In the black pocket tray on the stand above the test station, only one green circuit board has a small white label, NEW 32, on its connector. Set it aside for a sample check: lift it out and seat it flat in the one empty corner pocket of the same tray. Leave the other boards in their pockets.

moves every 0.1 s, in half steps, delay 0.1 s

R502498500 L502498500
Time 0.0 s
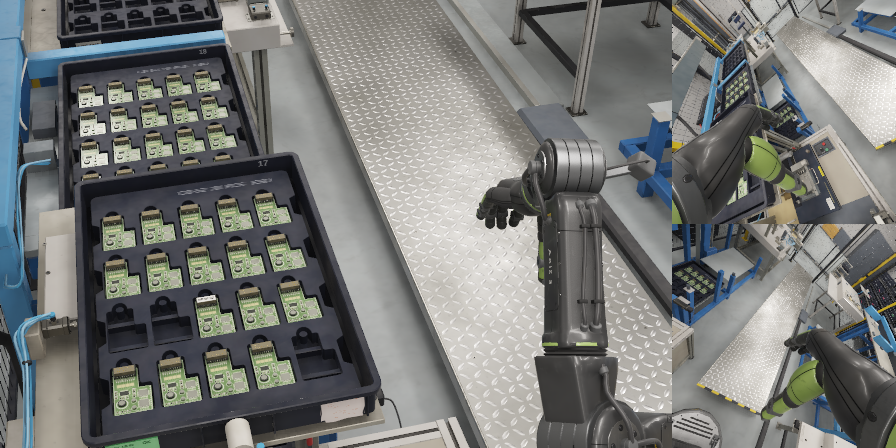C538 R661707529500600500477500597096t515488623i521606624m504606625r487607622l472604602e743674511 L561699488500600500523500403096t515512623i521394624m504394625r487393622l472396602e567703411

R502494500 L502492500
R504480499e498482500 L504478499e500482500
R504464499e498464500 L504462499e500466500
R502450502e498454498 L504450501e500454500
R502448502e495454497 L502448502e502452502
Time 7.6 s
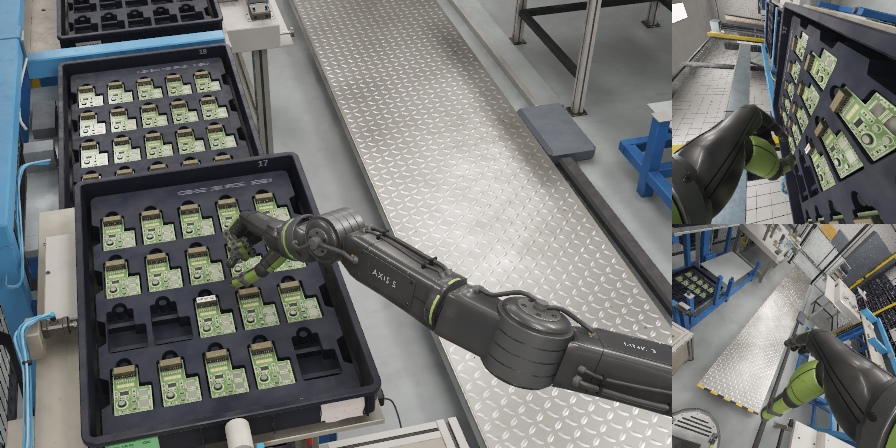C538 R661691529500600500477500597096t515488623i521606624m504606625r487607622l472604602e743657510 L460733516429570491523511403012t515472624i516434625m506457573r490460565l478461559e555701446

L482520503i499500500
L486518500500500502500
L492512499
L498506498500500502500
hold
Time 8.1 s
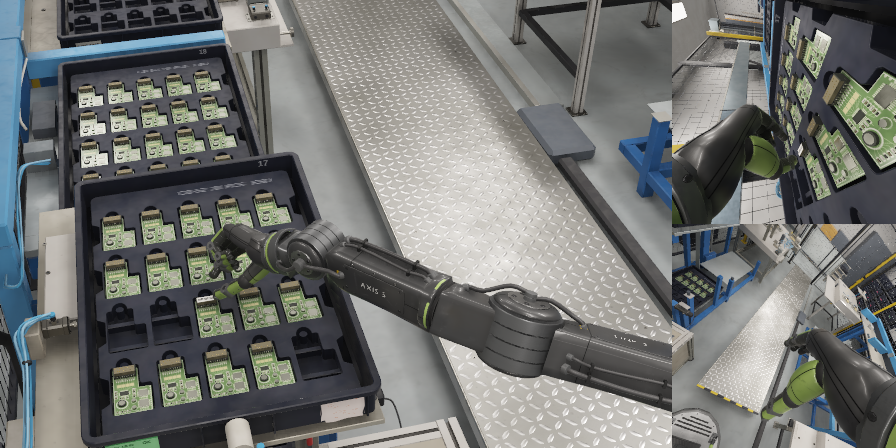C538 R661691529500600500477500597096t515488623i521606624m504606625r487607622l472604602e743657510 L454739517428569491523512403014t515473625i515432625m507457574r490460566l479461559e555706455

hold
hold
hold
hold
L508496497
hold
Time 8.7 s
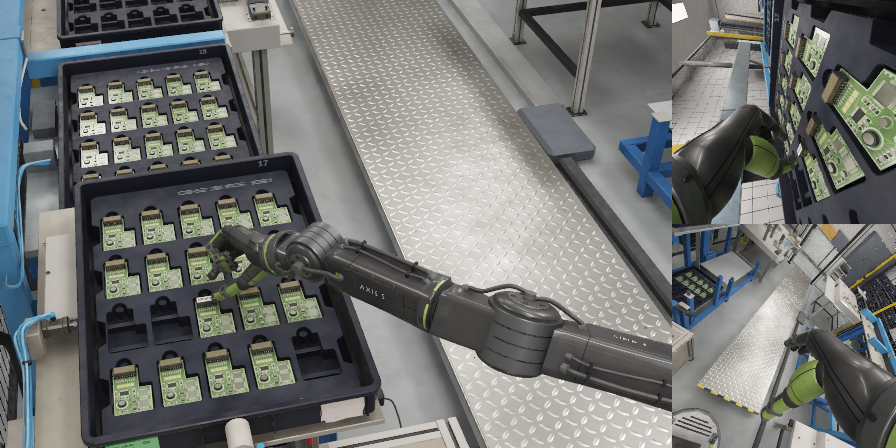C538 R661691529500600500477500597096t515488623i521606624m504606625r487607622l472604602e743657510 L453739517428569491523512403014t515473625i515432625m507457574r490460566l479461559e555707456

hold
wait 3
L506498499
hold
L504498497i500501500
L502500498
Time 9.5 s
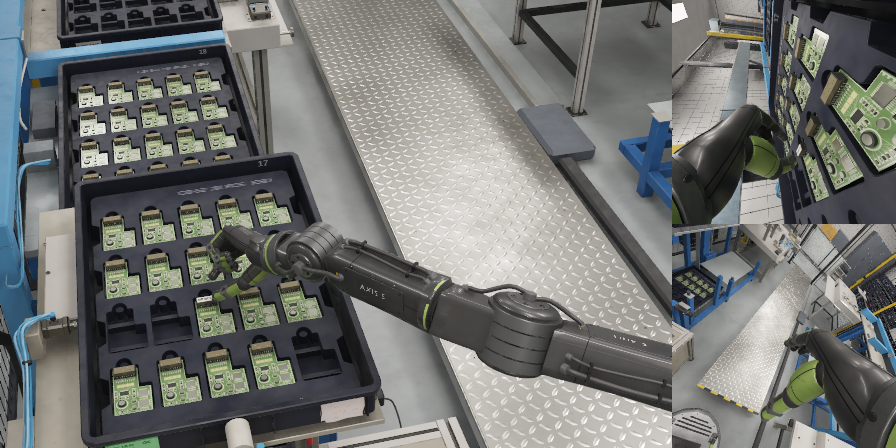C538 R661691529500600500477500597096t515488623i521606624m504606625r487607622l472604602e743657510 L454740517428569491523512403014t515473625i515432625m507457574r490460566l479461559e555707455

hold
L504502499t500499500
L504502497i500501500
L504504497
L504506497
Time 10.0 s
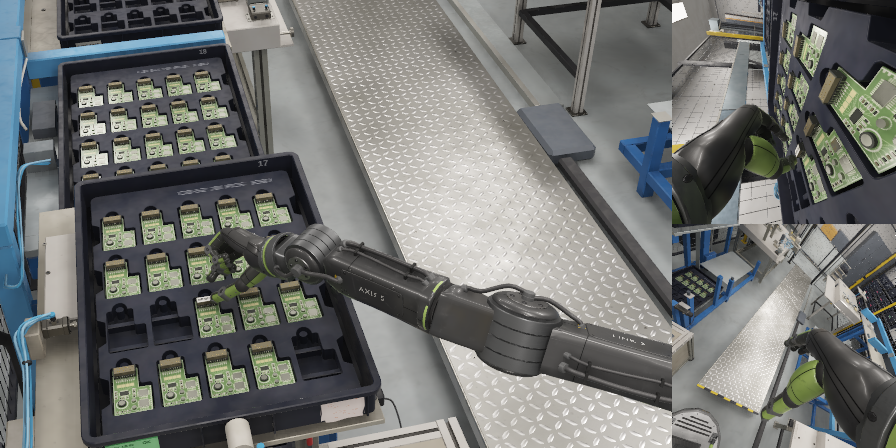C538 R661691529500600500477500597096t515488623i521606624m504606625r487607622l472604602e743657510 L453741517428569491523512403013t515473625i515433625m507457574r490460566l479461559e555708457

L504506497i500501500
L504506497
L506506497
L506506497t500499500i500501500
L508504497
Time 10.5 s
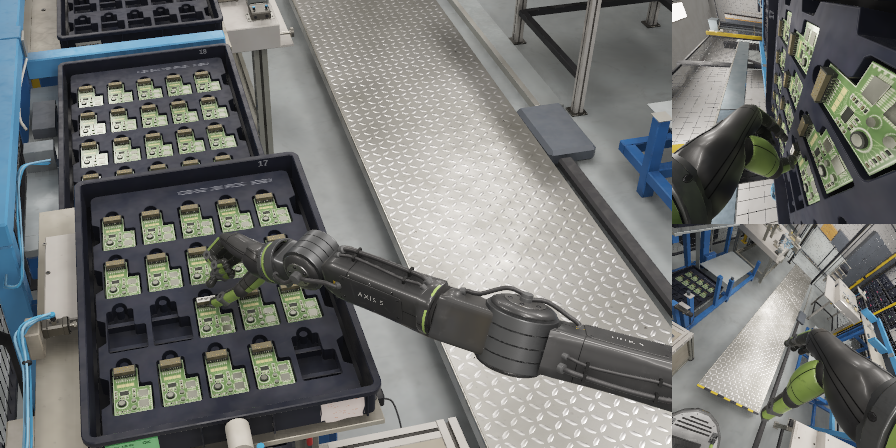C538 R661691529500600500477500597096t515488623i521606624m504606625r487607622l472604602e743657510 L452743517428569491523512403012t515473625i515434625m507457574r490460566l479461559e555710458

L508504497
L506504497
L505502495
L505500495
hold
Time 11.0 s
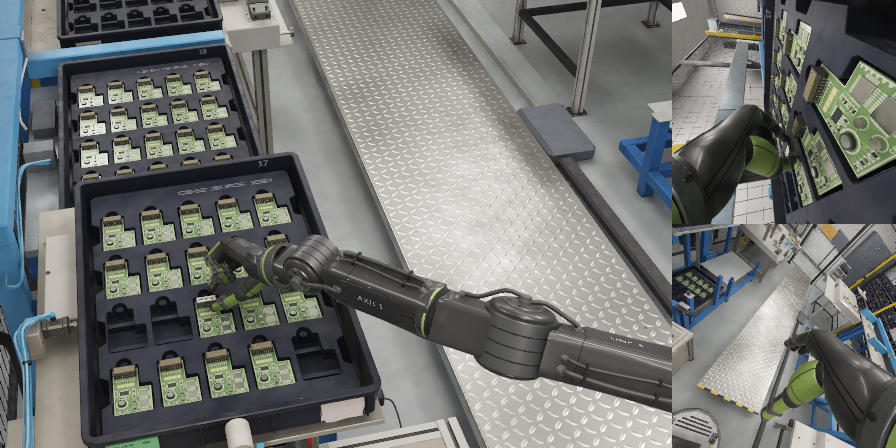C538 R661691529500600500477500597096t515488623i521606624m504606625r487607622l472604602e743657510 L452745517428569491523512403011t515472625i515434625m507457574r490460566l479461559e555711458

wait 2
Li500501500
L506498499498500502500
L506498499496500503500t501497499i501503499
L508496501496500503500t501492498i501507498m500500498r500500498l500500499
L508498501496500503500t502487497i502512497m500500497r500500497l500500497
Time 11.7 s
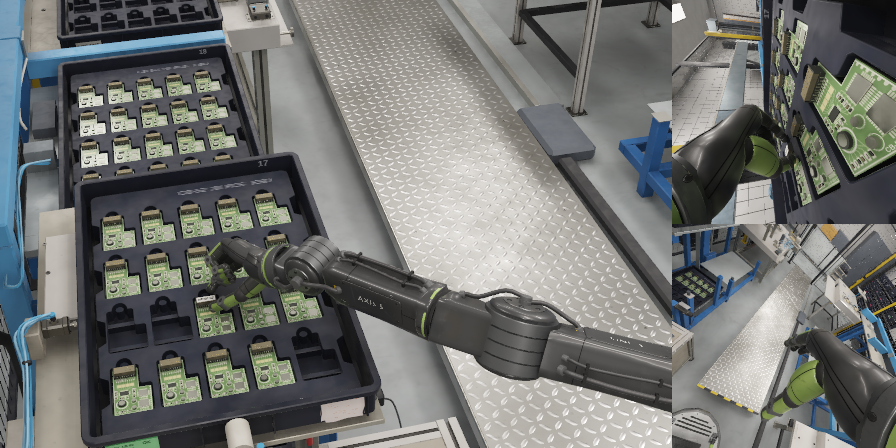C538 R661691529500600500477500597096t515488623i521606624m504606625r487607622l472604602e743657510 L452746517427568490523511403010t515471624i515435625m507457574r490460566l479461559e555710458

L506498499494500503500t502481494i502517494m500500497
Lm500500497r500500497
L504498499496498501500t502483494i503516494m500500497r500500497l501499497
Lt501488496i502512496m500500497
Lt501491497i502508497m500500497r500500497
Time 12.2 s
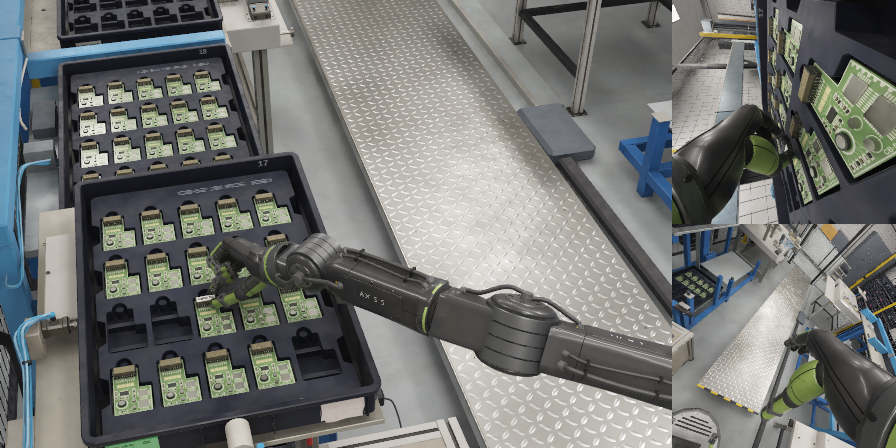C538 R661691529500600500477500597096t515488623i521606624m504606625r487607622l472604602e743657510 L452746517426566488523508403001t515464623i516441624m507457570r490460563l479461556e555710459

Lt500495498i500505499m500500497r500500497l500500498
Lt500497499i500502500m500500497l500500498
L506498497t500499500i499500500m500500497r500499498l500499498
Lt501495498i501504498m500499499
Lt502488496i502511496r499498500l500499500
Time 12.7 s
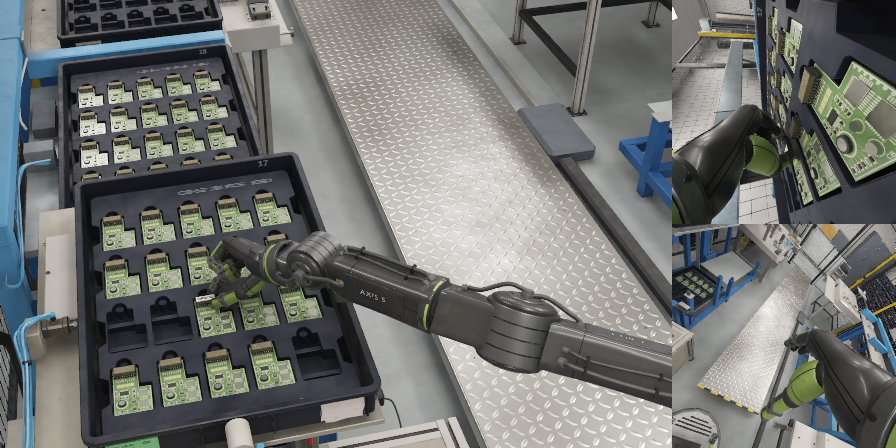C538 R661691529500600500477500597096t515488623i521606624m504606625r487607622l472604602e743657510 L452746518426566487523507403003t515466623i516440624m507456565r491460558l479460552e556710460

Lt502485495i502514495m500499499r499499499l500499500
Lt502485495i503515495r499499499l500499499
Lt502485495m500499498r500499498
Ll500500499
Li502515494r500499499
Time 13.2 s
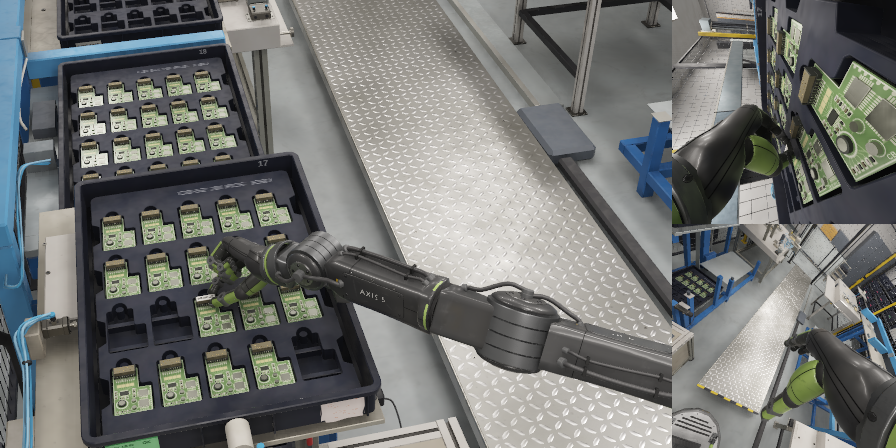C538 R661691529500600500477500597096t515488623i521606624m504606625r487607622l472604602e743657510 L452746518426566487523507403001t515464623i517441624m507455564r490458557l478458551e556710460

Lt501485495i501516494
hold
hold
L505496495
L505492495
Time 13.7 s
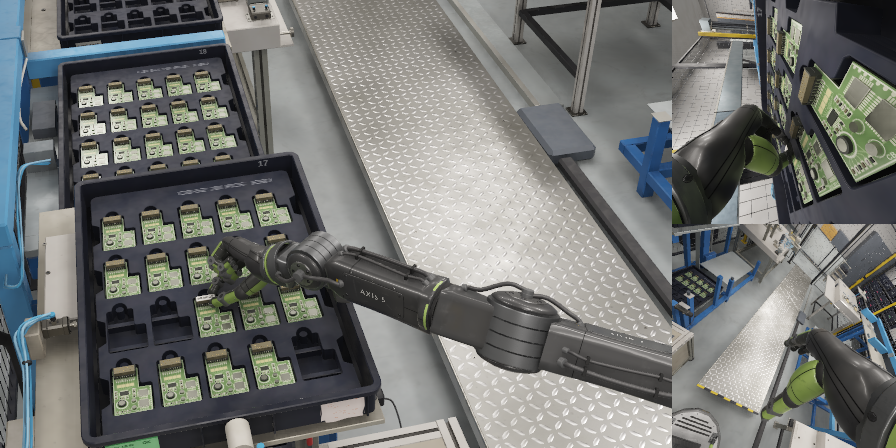C538 R661691529500600500477500597096t515488623i521606624m504606625r487607622l472604602e743657510 L452746518426566487523507403002t515464623i516441624m507455563r490457556l478458551e556710460

L505488495
L508486497
L508486497
L508484497
L508484499
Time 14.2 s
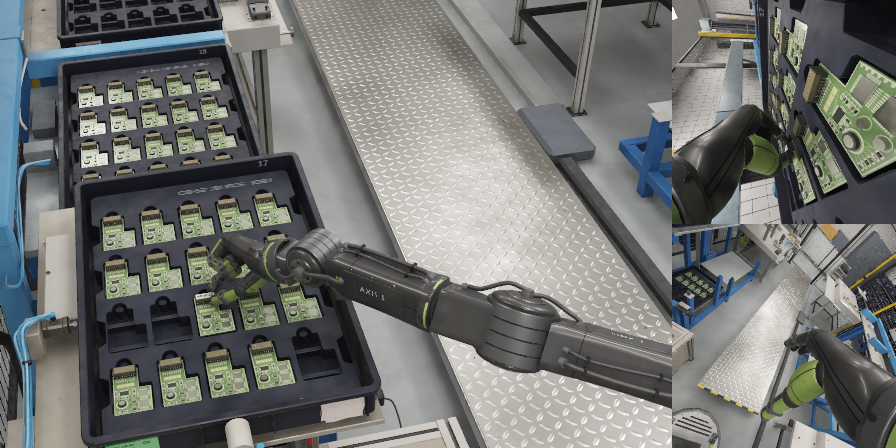C538 R661691529500600500477500597096t515488623i521606624m504606625r487607622l472604602e743657510 L452744517426566487524507403002t515465623i516441624m507455563r490457556l478458551e556709459

L508486499
L506486497
L506486497
L508486497
L508486497
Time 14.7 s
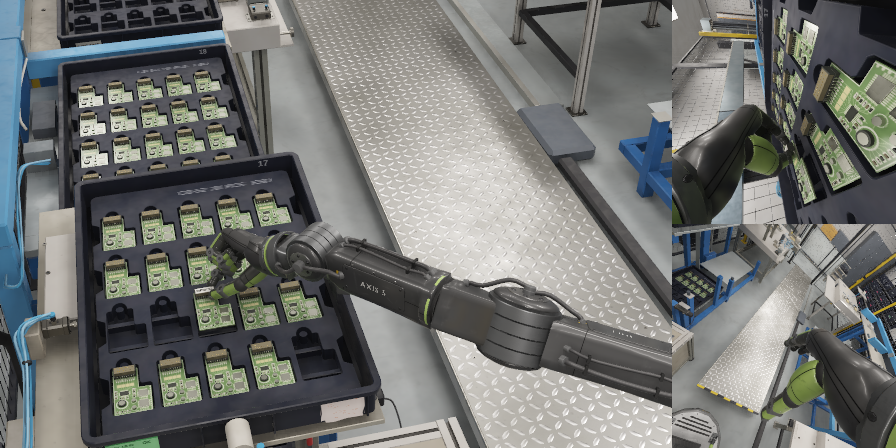C538 R661691529500600500477500597096t515488623i521606624m504606625r487607622l472604602e743657510 L452742517426566487524507403002t515465623i516441624m507455563r490457556l478458551e556708460

L508488497
L508490497
L506492497
L506492497
hold
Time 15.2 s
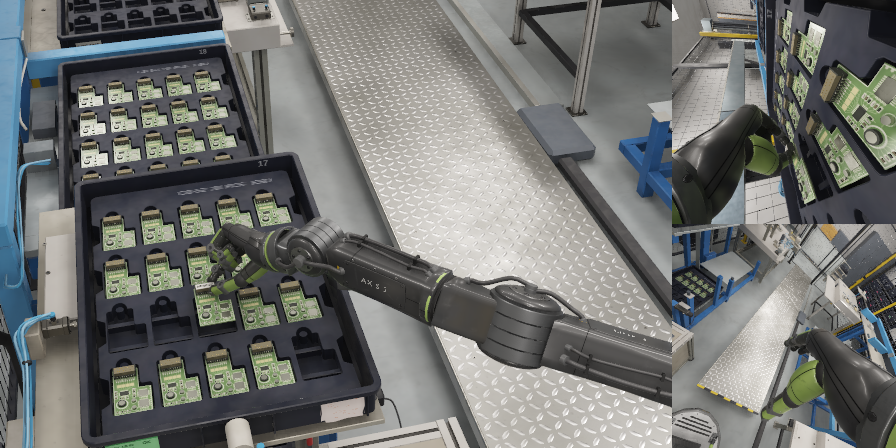C538 R661691529500600500477500597096t515488623i521606624m504606625r487607622l472604602e743657510 L452739517426566487524507403002t515465623i516441624m507455563r490457556l478458551e556707459

hold
hold
L509496494
L513496494
L516494489e498480476
